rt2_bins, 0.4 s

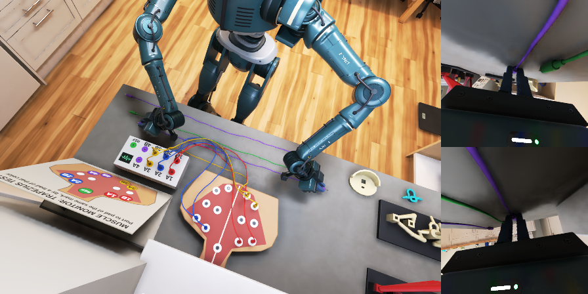R 532 -119 795, 21 -74 -64, 96 27 0, 10. L 322 619 795, -21 74 -64, -96 -28 0, 10. Base. Camera 747 370 1632, -36 -18 -92, -58 81 6

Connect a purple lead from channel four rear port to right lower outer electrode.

0 131 128 159 159 123 113 254 139 114 181 111 109 144 255 128 128 128
